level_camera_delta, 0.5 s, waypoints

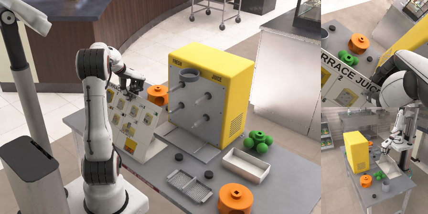R -165 886 1422, -3 100 -4, 69 5 72, 0, tips 21 52 176, 34 72 178, 9 73 176, -14 58 83, -31 58 75. Base. Camera 1135, -1 56 83, 100 1 0

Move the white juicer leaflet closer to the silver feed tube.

R469482466512501485500t504536484i495481492m498484491r499502497l500501497 B500500500
